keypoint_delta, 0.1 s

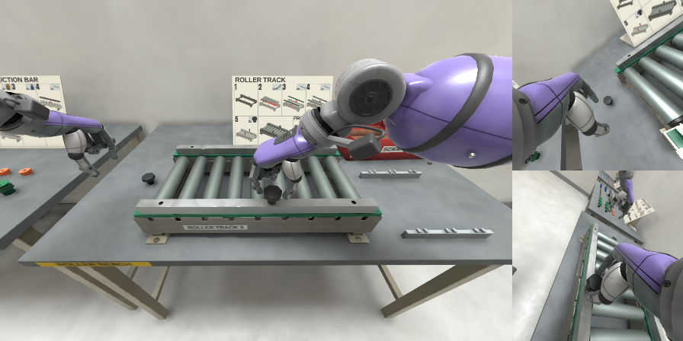R 33 252 246, 0 100 0, -96 0 26, 26, tips 14 18 125, 15 73 126, 6 44 70, -10 41 62. L -358 237 325, 0 100 0, 1 0 -100, 33, tips 15 -13 124, 15 -80 126, 6 -43 74, -10 -40 66. Base. Head 0 39. Camera 1204, 0 63 78, 100 0 0

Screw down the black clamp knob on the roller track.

R500500500496500502504500499t486503500i514497500m500500499r500500500 L500500500500500495500500504t500501500i500500500m500499499r500500500 B500500500
